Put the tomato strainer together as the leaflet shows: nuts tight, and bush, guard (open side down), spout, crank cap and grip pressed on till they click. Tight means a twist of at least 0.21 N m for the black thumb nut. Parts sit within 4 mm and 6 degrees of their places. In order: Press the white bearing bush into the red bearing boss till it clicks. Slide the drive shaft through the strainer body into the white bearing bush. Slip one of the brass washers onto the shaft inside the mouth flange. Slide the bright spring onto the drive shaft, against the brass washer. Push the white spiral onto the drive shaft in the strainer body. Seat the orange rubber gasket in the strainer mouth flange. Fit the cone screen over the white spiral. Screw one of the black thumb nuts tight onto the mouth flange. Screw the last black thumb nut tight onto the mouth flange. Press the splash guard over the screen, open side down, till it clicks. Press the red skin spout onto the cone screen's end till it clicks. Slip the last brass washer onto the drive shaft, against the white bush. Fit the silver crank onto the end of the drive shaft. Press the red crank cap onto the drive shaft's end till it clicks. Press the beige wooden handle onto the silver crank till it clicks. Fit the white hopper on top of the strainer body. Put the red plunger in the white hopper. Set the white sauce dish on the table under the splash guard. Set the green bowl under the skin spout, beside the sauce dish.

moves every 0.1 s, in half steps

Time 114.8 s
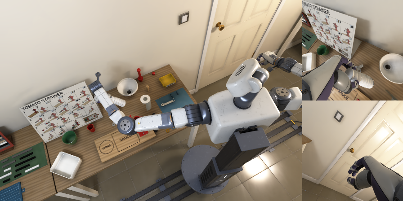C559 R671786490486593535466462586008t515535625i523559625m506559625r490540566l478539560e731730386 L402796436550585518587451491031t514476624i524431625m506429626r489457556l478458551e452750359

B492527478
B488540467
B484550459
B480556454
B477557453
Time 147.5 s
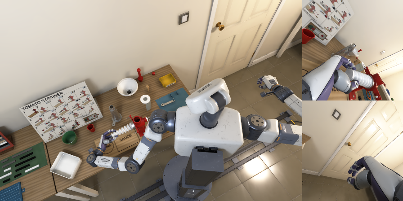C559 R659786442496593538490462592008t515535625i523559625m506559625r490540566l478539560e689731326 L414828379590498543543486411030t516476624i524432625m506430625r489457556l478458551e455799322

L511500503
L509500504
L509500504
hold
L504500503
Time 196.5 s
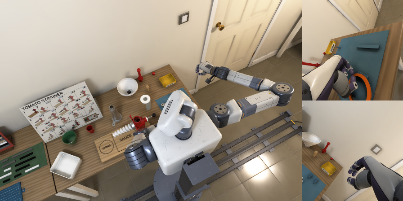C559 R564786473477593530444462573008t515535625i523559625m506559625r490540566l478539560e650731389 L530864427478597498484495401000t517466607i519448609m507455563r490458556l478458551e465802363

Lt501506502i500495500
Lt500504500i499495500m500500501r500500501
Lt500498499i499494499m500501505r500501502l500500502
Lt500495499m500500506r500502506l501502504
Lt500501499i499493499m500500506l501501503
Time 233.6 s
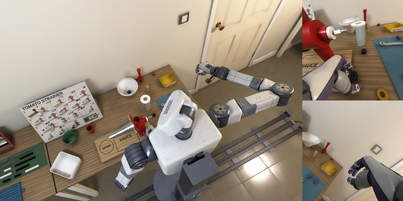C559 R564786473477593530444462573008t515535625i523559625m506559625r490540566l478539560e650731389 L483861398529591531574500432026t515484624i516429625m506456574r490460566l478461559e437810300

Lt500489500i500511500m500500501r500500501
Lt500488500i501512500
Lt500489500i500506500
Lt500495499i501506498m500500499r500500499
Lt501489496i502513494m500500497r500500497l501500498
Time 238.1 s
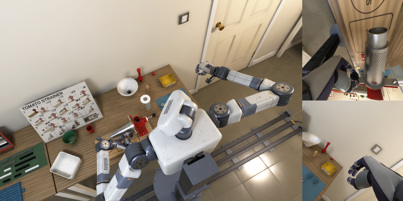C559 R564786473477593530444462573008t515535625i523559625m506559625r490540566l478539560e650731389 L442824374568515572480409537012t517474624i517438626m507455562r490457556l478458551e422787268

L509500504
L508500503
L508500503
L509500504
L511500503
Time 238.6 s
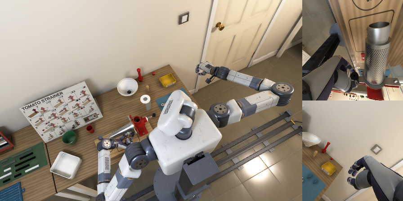C559 R564786473477593530444462573008t515535625i523559625m506559625r490540566l478539560e650731389 L444824375568515572481409538012t517474624i517438626m507455562r490457556l478458551e422788268

L512498505
L510498506
L507500505
L505500502
hold
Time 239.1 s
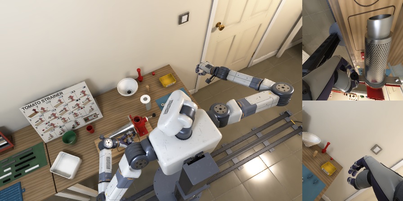C559 R564786473477593530444462573008t515535625i523559625m506559625r490540566l478539560e650731389 L446824376567515572481409538012t517474624i517439625m507455562r490457556l478458551e423789269

hold
hold
L503500501505500502500
L503502501517500507500
L503502501530500514500t500482495i502519493
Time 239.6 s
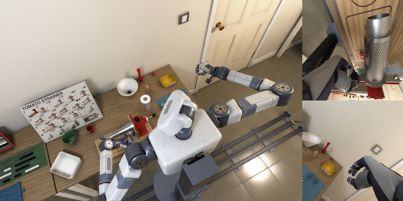C559 R564786473477593530444462573008t515535625i523559625m506559625r490540566l478539560e650731389 L446824376567512573483406531012t517474624i517439625m507455562r490457556l478458551e424789268

L503502501534500518500
L501502502537500519500
L501502502537500519500
L503502501533500517500
L503502501521500510500
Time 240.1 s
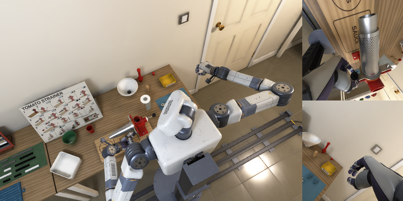C559 R564786473477593530444462573008t515535625i523559625m506559625r490540566l478539560e650731389 L446825376566501575498400503012t517474624i516439625m507455562r490457556l478458551e434790261

hold
L503500501503500501500
hold
hold
L500500500t499484496i503517494
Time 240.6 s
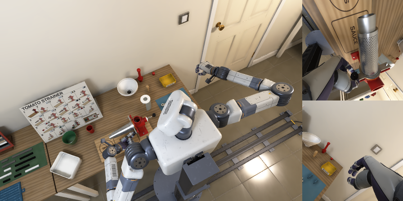C559 R564786473477593530444462573008t515535625i523559625m506559625r490540566l478539560e650731389 L446825376566500575499400501012t517474624i516439625m507455562r490457556l478458551e436790260

L498500501t499493499i501508498
L497496513t500501500i500499500
L499496523t500502500i499497500
L500508518t501503500i500497500
L504522500t501502500
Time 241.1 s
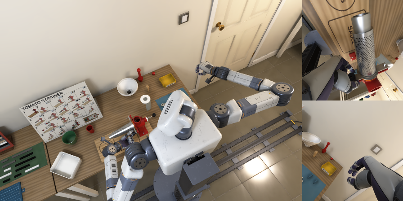C559 R564786473477593530444462574008t515535625i523559625m506559625r490540566l478539560e650731389 L446825379567500575499400501017t517477624i515435625m507455562r490457556l478458551e435792263

L514516475t500499500i500496500m500500502r500501502l500501501
L522498459t499498500l500500503
L519478463t496494499m500501505
L507466483t495492499r500500502l500500502
L490468516t498496500m500501504r500500503
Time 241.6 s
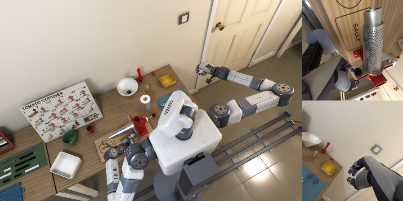C559 R564786473477593530444462573008t515535625i523559625m506559625r490540566l478539560e650731389 L449822373566500575499400501016t515475624i515432625m507456567r490458559l478458554e438788257

L481484541t499500500m500501505r500500504l501502503
L479506547t500501500m500500505l501502503
L483520540m500500502
L496532513i501507499m500500501r500500502l500500501
L509534482i500502500m500500501l500500502
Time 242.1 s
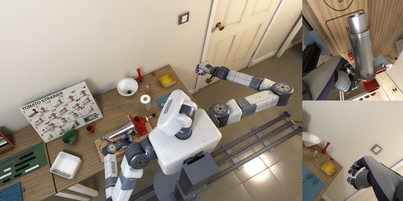C559 R564786473477593530444462574008t515535625i523559625m506559625r490540566l478539560e650731389 L445826380567500575498400501016t515475624i515432625m507457572r490458563l478460557e434792264

L519516459m499500502
L522496451i500499500r500501501l501500501
L517478462t495494499r500501501
L507466483t495492499l501501501
L491468518t498497500r500501501
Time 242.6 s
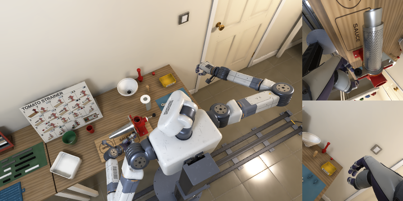C559 R564786473477593530444462573008t515535625i523559625m506559625r490540566l478539560e650731389 L449822373566500575499400501015t515474624i515431625m506457573r490459565l479461559e437787257

L480482540m500500501
L476504546t501501500r500501501
L482520539r500500501
L497534511i501508499
L510534481i500503500
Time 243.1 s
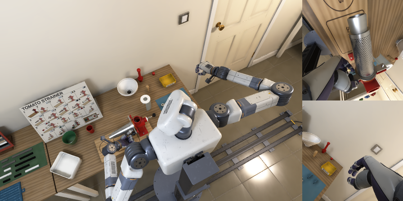C559 R564786473477593530444462574008t515535625i523559625m506559625r490540566l478539560e650731389 L445826380567500575498400501016t515475624i516432625m506457574r490460566l479461560e433791264

L519518459i500501500
L523498452
L517480462t494494499
L508468485t494492499
L491468518t498497500
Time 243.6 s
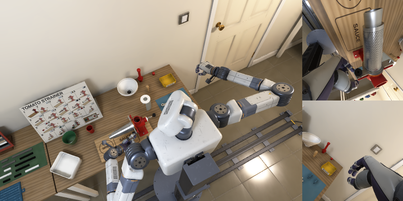C559 R564786473477593530444462573008t515535625i523559625m506559625r490540566l478539560e650731389 L449822373566500575499400501015t514475624i516432625m506457574r490460566l479461560e437787257

L480480540t501500500
L476504546
L480520540
L496532513i500507499
L510532484i500502500
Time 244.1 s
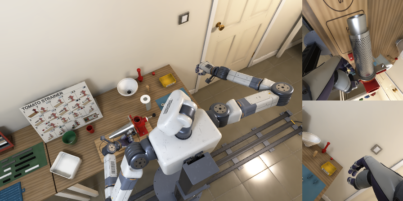C559 R564786473477593530444462574008t515535625i523559625m506559625r490540566l478539560e650731389 L445826380567500575498400501016t515475624i515432625m506457574r490460566l479461560e433791264

L522516459
L524496451t499499500i500499500
L518480461t494495499
L508470485t494493499
L491470518t498497499
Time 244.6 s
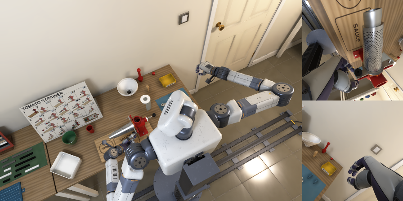C559 R564786473477593530444462573008t515535625i523559625m506559625r490540566l478539560e650731389 L449823373566500575499400501016t514475624i515431625m506457574r490460566l479461560e436787257

L481482541t500499500e477520534
L477504548t501501500
L483520540i501505499
L495532512i501506499
L508532480i500502500
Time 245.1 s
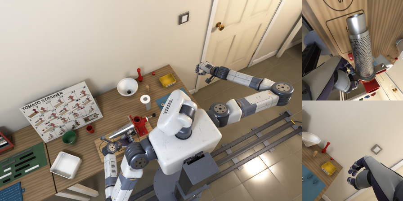C559 R564786473477593530444462574008t515535625i523559625m506559625r490540566l478539560e650730389 L445826380567500575499400501016t515475624i516431625m506457574r490460566l479461560e433792264

L518514457
L524498450
L518494461t495495499
Lt495492499
Lt499496500
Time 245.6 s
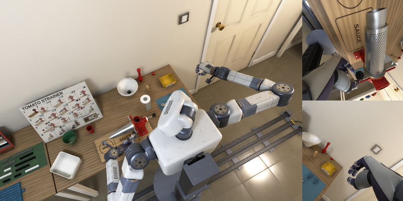C559 R564786473477593530444462573008t515535625i523559625m506559625r490540566l478539560e650730389 L449826372566500575499400501016t514475624i515431625m506457574r490460566l479461560e437788257

Lt500499500
Lt501501500
L502490499
L502474499
L496468509
